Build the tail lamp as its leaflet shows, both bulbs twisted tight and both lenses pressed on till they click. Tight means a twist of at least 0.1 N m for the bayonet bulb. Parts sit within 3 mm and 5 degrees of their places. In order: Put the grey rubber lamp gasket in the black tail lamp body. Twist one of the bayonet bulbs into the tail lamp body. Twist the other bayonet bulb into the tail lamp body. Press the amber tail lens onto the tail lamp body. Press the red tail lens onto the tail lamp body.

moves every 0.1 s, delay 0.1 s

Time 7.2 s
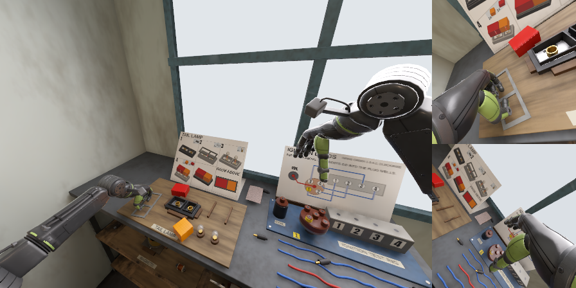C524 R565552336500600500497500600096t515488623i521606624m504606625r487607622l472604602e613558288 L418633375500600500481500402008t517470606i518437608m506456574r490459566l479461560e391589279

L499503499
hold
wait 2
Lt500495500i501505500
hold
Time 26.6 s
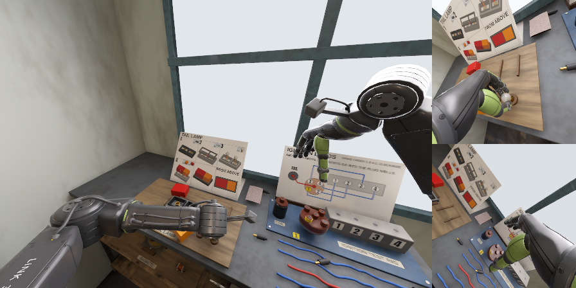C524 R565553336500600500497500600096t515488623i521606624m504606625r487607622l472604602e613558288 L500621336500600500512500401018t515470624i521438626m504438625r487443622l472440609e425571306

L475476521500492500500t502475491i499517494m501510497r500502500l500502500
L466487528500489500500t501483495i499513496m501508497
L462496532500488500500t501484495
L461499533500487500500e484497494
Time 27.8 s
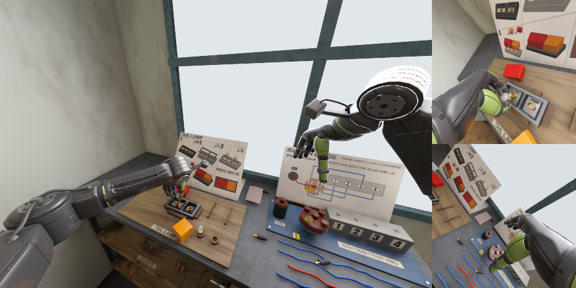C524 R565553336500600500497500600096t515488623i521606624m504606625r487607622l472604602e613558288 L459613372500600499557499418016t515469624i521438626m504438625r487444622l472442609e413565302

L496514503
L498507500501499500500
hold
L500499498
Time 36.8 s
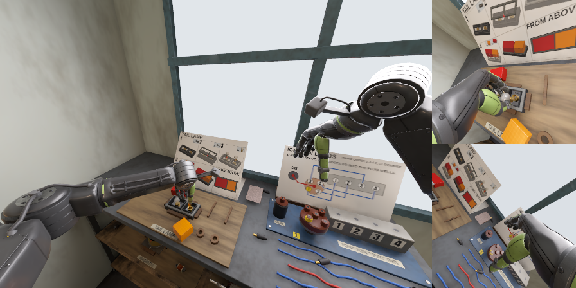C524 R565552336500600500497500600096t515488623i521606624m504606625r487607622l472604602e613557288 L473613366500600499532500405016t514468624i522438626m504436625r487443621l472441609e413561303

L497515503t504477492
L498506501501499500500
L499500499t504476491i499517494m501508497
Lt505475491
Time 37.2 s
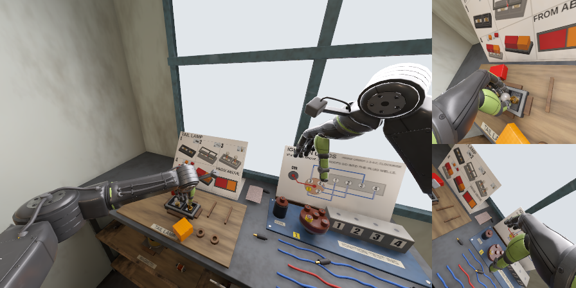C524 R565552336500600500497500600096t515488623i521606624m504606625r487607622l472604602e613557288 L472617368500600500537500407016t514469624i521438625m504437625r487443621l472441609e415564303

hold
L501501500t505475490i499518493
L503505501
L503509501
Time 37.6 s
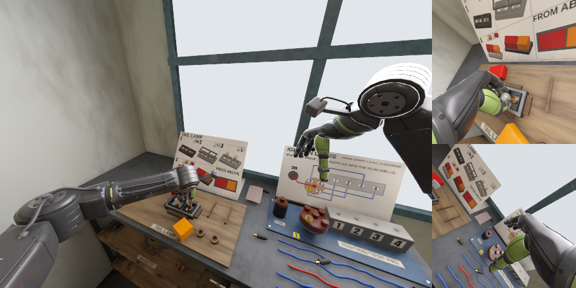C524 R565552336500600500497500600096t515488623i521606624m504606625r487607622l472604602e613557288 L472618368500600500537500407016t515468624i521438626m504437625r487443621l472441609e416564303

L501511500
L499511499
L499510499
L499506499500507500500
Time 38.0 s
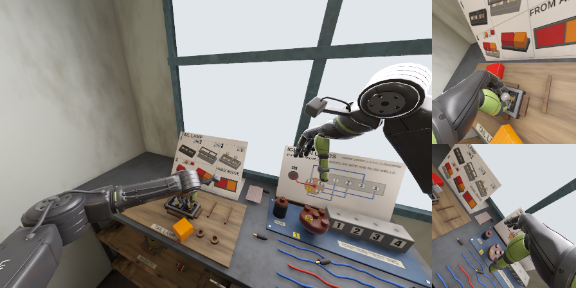C524 R565552336500600500497500600096t515488623i521606624m504606625r487607622l472604602e613557288 L473623369500600500537500407016t514468624i521438626m504436625r487443621l472441609e417567304

L500504498500520500500e486498494
L501503498500535500500e476497489
L501503497499547500500e472498486
L500503496499549500500e475496487
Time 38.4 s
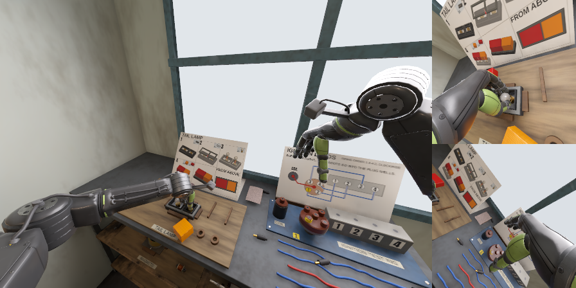C524 R565553336500600500497500600096t515488623i521606624m504606625r487607622l472604602e613558288 L473625369499600500502500400016t513469624i521439625m504437625r487443621l472441609e411567301

L500503497500544499500e483495491
L500503497500540499500
L500502497500538500500
L500502497500537500500
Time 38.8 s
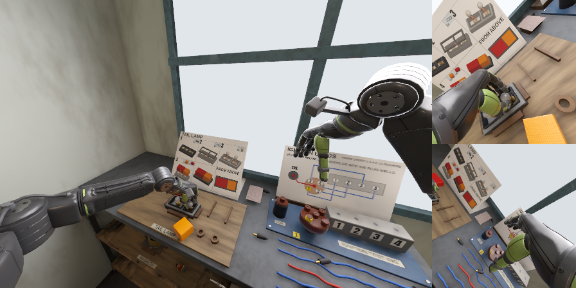C524 R565552336500600500498500600096t515488623i521606624m504606625r487607622l472604602e613557288 L472623368499600500442500418016t514469624i521439625m504437625r487443621l472441609e403564297

L501502497500536500500
L501502497500532499500
L500502498500528499500
L500502498499526500500t499476491
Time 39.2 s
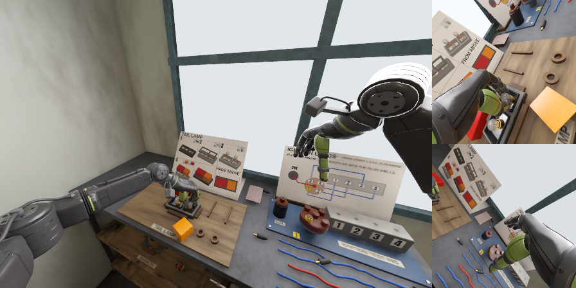C524 R565552336500600500497500600096t515488623i521606624m504606625r487607622l472604602e613557288 L472624368500600501411500454014t519468624i520440625m504438625r487443621l472441609e405569298

L500502498499523500500
L501502498500514500500
L501501498500506500500t496476491
L501501498500502500500
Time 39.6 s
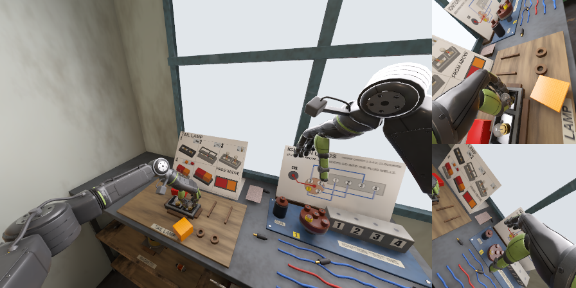C524 R565552336500600500497500600096t515488623i521606624m504606625r487607622l472604602e613557288 L472624368500600501402500478014t520468623i520440625m504438624r487443621l472441609e411572300

hold
Lt495477491
hold
Lt494477491
hold
Lt493477491
Lt496483494i500513495m501504498
L500500498t498494499i500504499m500502500
L500499498t500501500i500499500m500499500r500499500l500499500
Lt500503500i500497500m500497500r500496500l500496500
Lt500504500i500495500m500495500r500494500l500494500
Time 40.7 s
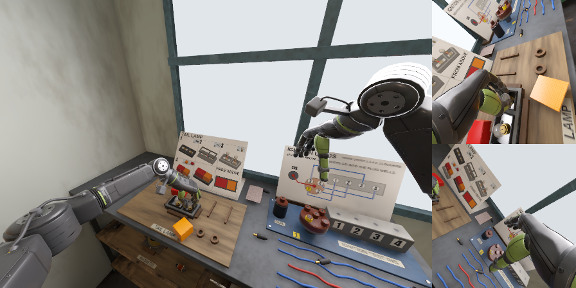C524 R565552336500600500497500600096t515488623i521606624m504606625r487607622l472604602e613557288 L472623367500600500402500479016t519469624i521439625m504437625r487443621l472441609e411572300

Lt498514500i500485500m500488500r500487500l500483500
L500498499t497512500i500487500m500489500
Lt497508500m500493500r500489500l500489500
Lt498502500r500493500
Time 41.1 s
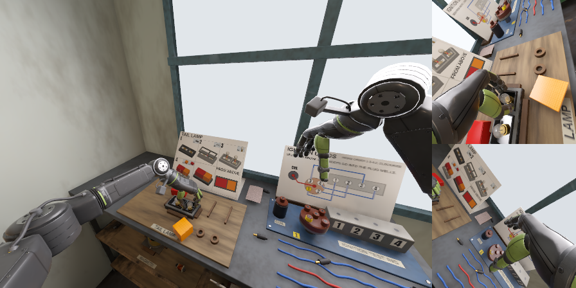C524 R565552336500600500497500600096t515488623i521606624m504606625r487607622l472604602e613557288 L472624367500600500402500479035t518478624i521429625m504428625r487433621l472429610e411572300

Ll500498500
Lr500498500
Lt499500500
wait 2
L499498499500493500500e496495498
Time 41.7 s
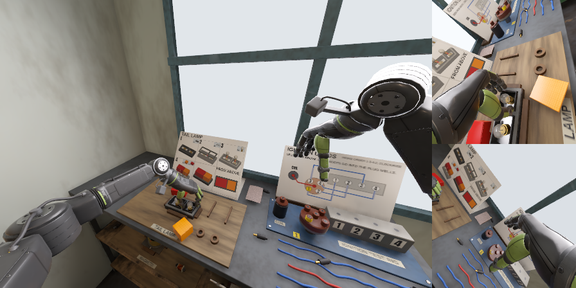C524 R565552336500600500497500600096t515488623i521606624m504606625r487607622l472604602e613557288 L472623367500600500402500479044t515483624i521424625m504424625r487423621l472422609e411572300

L499498500500486500500e491493496
L498498500500483500500
L498499499500483500500
L499497500501483500500
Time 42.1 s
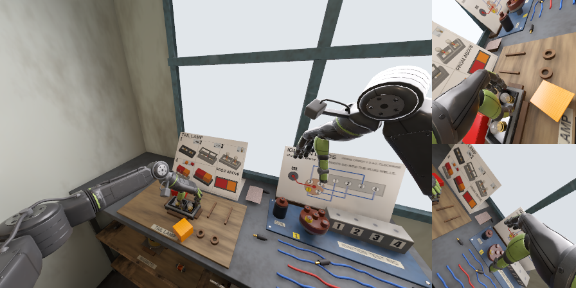C524 R565553336500600500497500600096t515488623i521606624m504606625r487607622l472604602e613558288 L472624367500600500408500461044t515483624i521424625m504424625r487423621l472422609e408571299

L500498500500483500500
L499498500500483500500
L499498499500484499500
L499500499500487499500
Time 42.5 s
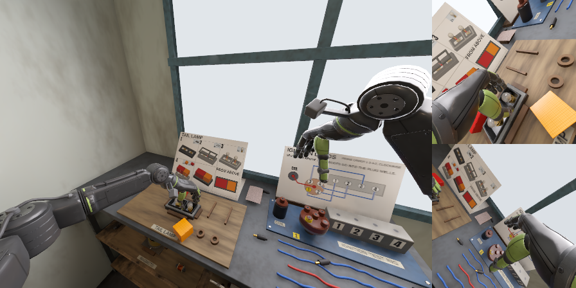C524 R565553336500600500497500600096t515488623i521606624m504606625r487607622l472604602e613558288 L471624368500600500421500439044t515483624i521424625m504424625r487423621l472422609e404568297

L499501499500491500500
hold
hold
hold
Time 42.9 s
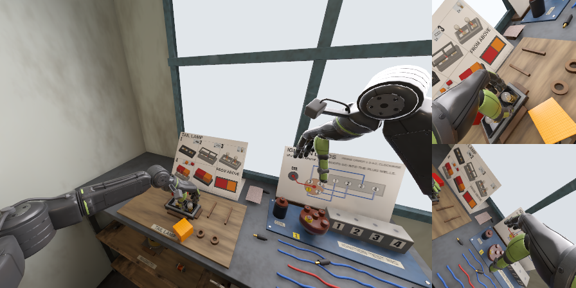C524 R565553336500600500497500600096t515488623i521606624m504606625r487607622l472604602e613558288 L471624368500600500428500431044t515483624i521424625m504424625r487423621l472422609e403567296

L500499499t500495500i500504500m500504500r500505500l500504500
hold
Li500504500m500504500r500505500l500504500
Lt500496500i500504500m500504500r500505500l500504500
Li500504500m500504500r500505500l500504500
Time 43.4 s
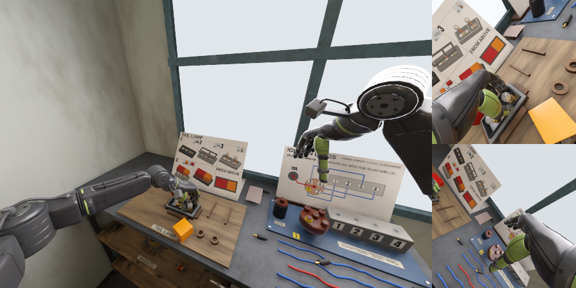C524 R565553336500600500497500600096t515488623i521606624m504606625r487607622l472604602e613558288 L471624368500600500428500431035t515478624i521428625m504429625r487429621l472426609e403567296

Lt500497500i500504500m500504500r500505500l500505500
Lt500497500i500504500m500504500r500505500l501505500
Lt500497500i500504500m500504500r500505500l501506500
Lt500496500i500504500m500504500r500505500l500506500
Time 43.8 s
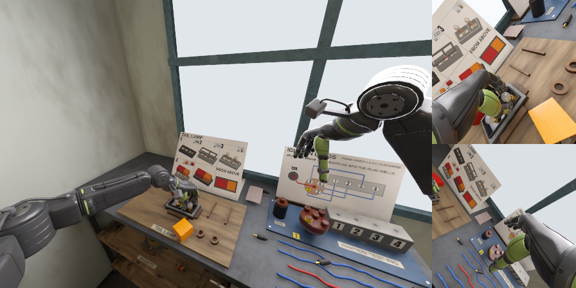C524 R565553336500600500497500600096t515488623i521606624m504606625r487607622l472604602e613558288 L471624368500600500428500431026t515475624i521434625m504434625r487436621l472432609e403567296

Lt500496500i500504500m500504500r500505500l500505500
Lt500496500i500505500m500504500r500505500l500506500
Lt500501500i501500500m500505500r500505500l500506500
Lt500491497i500504498m500501499r500501500l500501500
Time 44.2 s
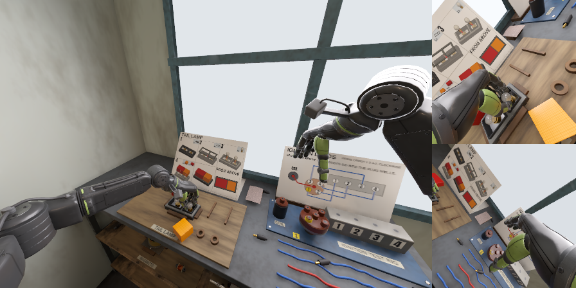C524 R565553336500600500497500600096t515488623i521606624m504606625r487607622l472604602e613558288 L471624368500600500428500431019t515472624i521437626m504438625r487442622l472440610e403567296

Lt502480494i500510497m501503498r500499500
Lt502479494i499510497m501504498
Lt502483495
Lt501483495i499511497m500507498r500501500l500501500
L500500500m500507497
L500502500500499500500
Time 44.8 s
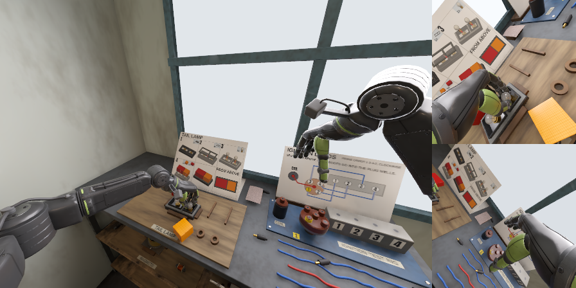C524 R565553336500600500497500600096t515488623i521606624m504606625r487607622l472604602e613558288 L471624368500600500428500431017t515469624i521437625m504437625r487442622l472440610e403567296

L499502500500507500500
L499502499500520500500t502479493i499512496
L499502499500527500500t502476491i499514495m500507497e511508506
L499502499500527500500t501474490i499516494m501507497
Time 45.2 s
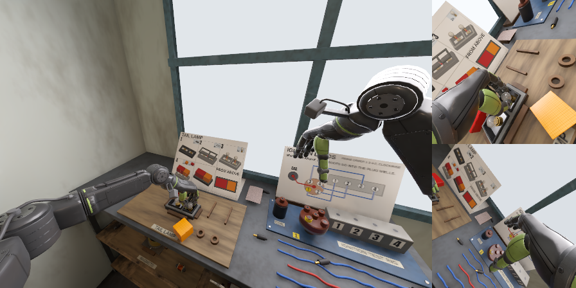C524 R565553336500600500497500600096t515488623i521606624m504606625r487607622l472604602e613558288 L471624368500600500420500441016t517469624i521437625m504439625r487443622l472441610e404569297

L500502499500521500500t498475490
Lm501506498
Lt494476491
hold
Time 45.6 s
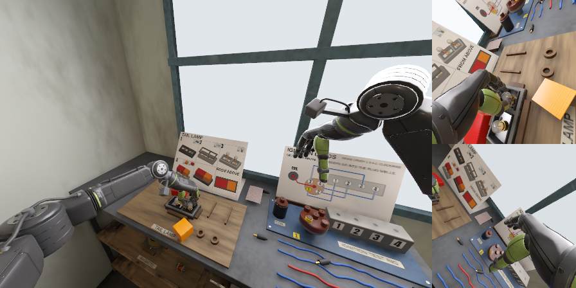C524 R565553336500600500497500600096t515488623i521606624m504606625r487607622l472604602e613558288 L471624369500600500406500465014t522468624i520436626m504440624r487443622l472441610e408571299

Lt492476491i500518494
hold
Lt491476490
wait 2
Lt489476490
L500501498t495487496i500510497m500503499
L500500498500502501500t500499500i500501500m500501500
L500499498t500502500i500498500m500498500r500498500l500498500
Lt500504500i500496500m500496500r500495500l500495500
Lt497509500i500492500m500490500r500486500l500489500
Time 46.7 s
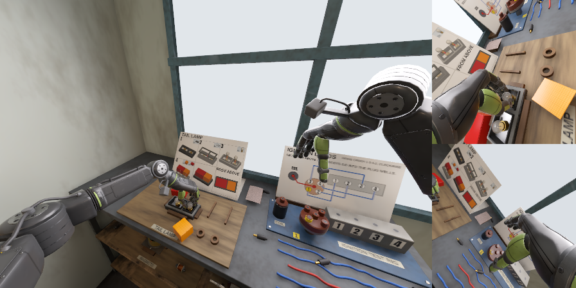C524 R565553336500600500497500600096t515488623i521606624m504606625r487607622l472604602e613558288 L471624368500600500406500466017t523469624i520435626m503440625r487443622l472440610e408570299

Lt495515500i500489500m501488500l500484500
Lt495510500i501492499m501488500r500490500l500486500
Lt496505500m500493500r500492500
Lt497500500
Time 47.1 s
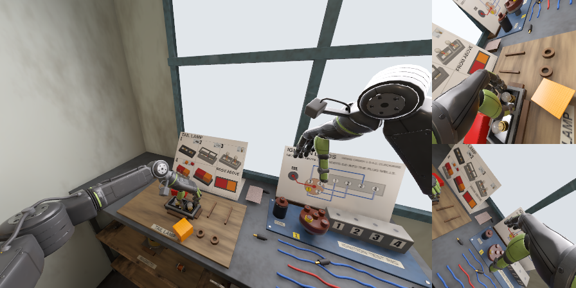C524 R565553336500600500497500600096t515488623i521606624m504606625r487607622l472604602e613558288 L471624368499600500406500466042t518482624i520424626m504427625r487429622l472424610e408570299

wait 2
Li500501500
hold
L500495499t500509500i500492500m500491500r500491500l500491500
L500482498t500513500i500487500m500487500r500487500l500487499
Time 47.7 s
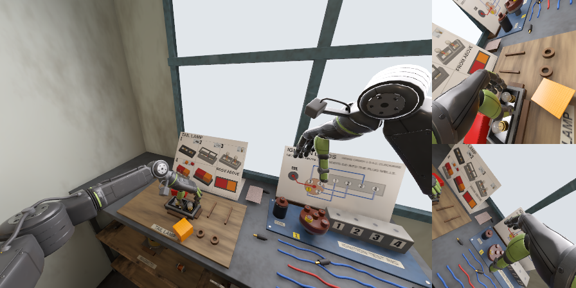C524 R565553336500600500497500600096t515488623i521606624m504606625r487607622l472604602e613558288 L471624368499600500406500466044t515482624i521424625m504424625r487423622l472421610e408570299

L499473496500502500500
L498476492500509500500i500495500
L497485488500514500500
L497492486500517500500
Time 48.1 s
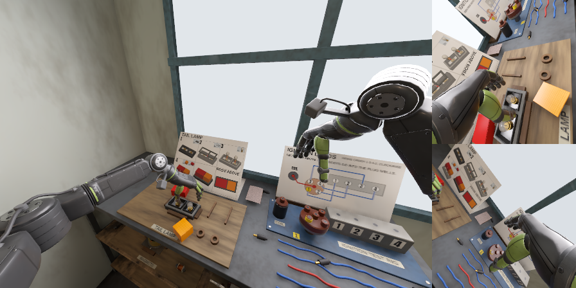C524 R565553336500600500497500600096t515488623i521606624m504606625r487607622l472604602e613558288 L471616367499600500404499472069t515495624i521411625m504411625r487411622l472409608e408567299

L497497485500518500500
L498499485500518500500e503500502
L498500485500518500500e503499501
L498500485500518500500
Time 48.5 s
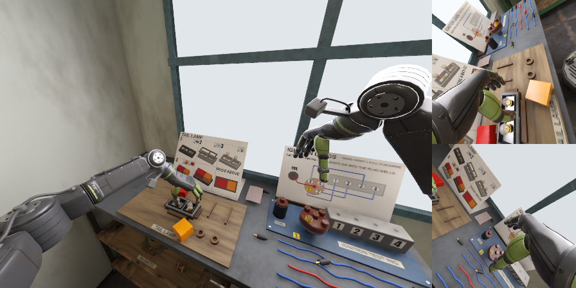C524 R565552336500600500498500600096t515488623i521606624m504606625r487607622l472604602e613558288 L470614361500600501400500497069t515495624i521411625m504411625r487410622l472409608e408567299

L498499485499518500500
L498501484499517500500
L498499485500517500500
L498499484500518500500
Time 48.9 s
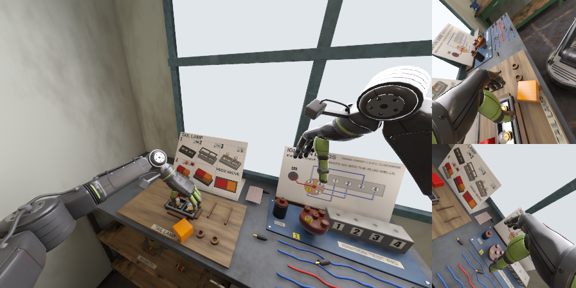C524 R565553336500600500497500600096t515488623i521606624m504606625r487607622l472604602e613558288 L469615355500600501403500523069t515495624i521411625m504411625r487410622l472409608e409568300

L498498484500518500500
L497499485499518500500
L497500485499517500500
L498502485500517500500e504498503
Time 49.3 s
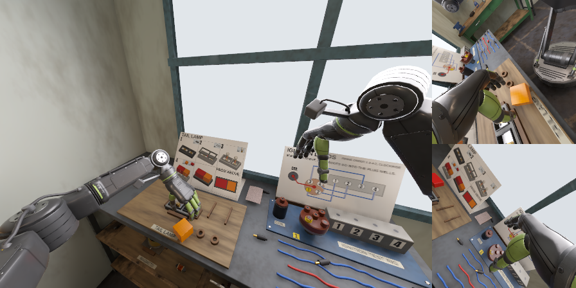C524 R565553336500600500497500600096t515488623i521606624m504606625r487607622l472604602e613558288 L468615349500600501412500548069t515495624i521411625m504411625r487410622l472409608e411569301

L499505486500516500500
L498511490500512500500
L498515493500507500500
L499510497500503500500
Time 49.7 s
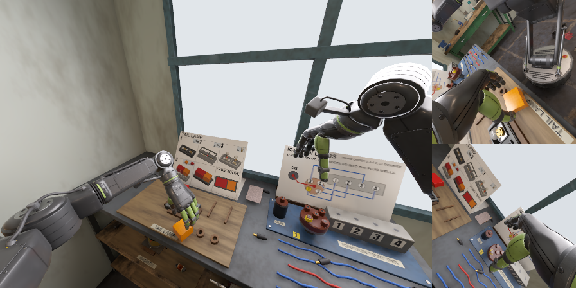C524 R565552336500600500498500600096t515488623i521606624m504606625r487607622l472604602e613557288 L468616344500600500424500565069t515495624i521411625m504411625r487410622l472409608e411569301

hold
hold
L499507499
L498515500
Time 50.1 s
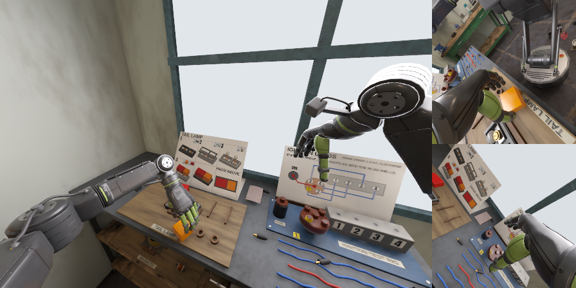C524 R565552336500600500497500600096t515488623i521606624m504606625r487607622l472604602e613557288 L468620343500600500427500569069t515495624i521411625m504411625r487410622l472409608e412570301

L498518500
L499513500
L499507499
hold
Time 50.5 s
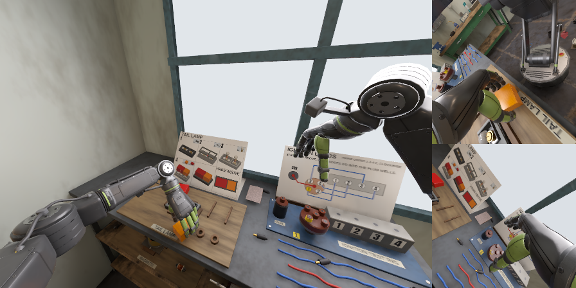C524 R565552336500600500497500600096t515488623i521606624m504606625r487607622l472604602e613557288 L467626343500600500427500569069t515495624i521411625m504411625r487410622l472409608e413573301

hold
hold
Lt500493500i500506500m500505500r500505500l500506501
hold
Lt500494500i500506500m500505500r500505500l500505500
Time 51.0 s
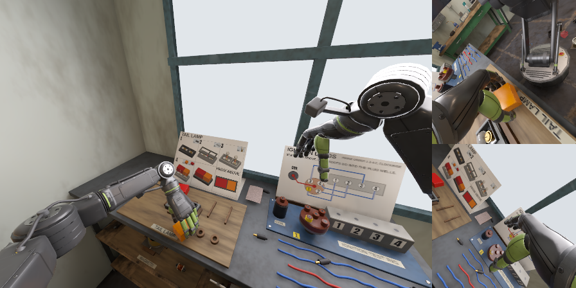C524 R565552336500600500497500600096t515488623i521606624m504606625r487607622l472604602e613557288 L467627343500600500427500569067t515494624i521413625m504412625r487412622l472411609e413574301

Lt500495500i500506500m500505500r500505500l500504500
Lt500496500i500506500m500505500r500505500l500504500
Lt500501500i500500501m500505500r500505500l500505500
L500491499i500499500m500505500r500505500l500504500
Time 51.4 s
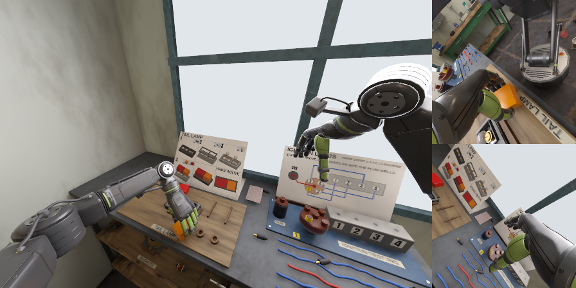C524 R565552336500600500497500600096t515488623i521606624m504606625r487607622l472604602e613557288 L467627343500600500427500569054t515488624i521420625m504419625r487419622l472418609e413574301

L500476499t500493500i500503500m501500500l500503500
L500465499500499500500t500480498i500510499m500501500e499482502
L500464501500496500500t501470494i500514498m500504499
L500471504500491500500t501470494i500515498m500507499r501504499
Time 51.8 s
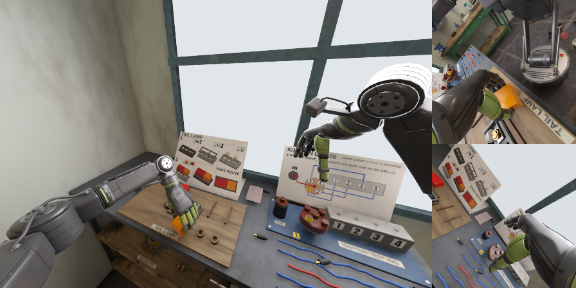C524 R565553336500600500497500600096t515488623i521606624m504606625r487607622l472604602e613558288 L467619343500600500427500568052t516487624i521421625m504420625r487421622l472422609e412570301

L500482505500486500500t501470493i499517497m500509498l500503500
L500488506500482500500i499518497
L501492507500481500500
L501494507500481500500
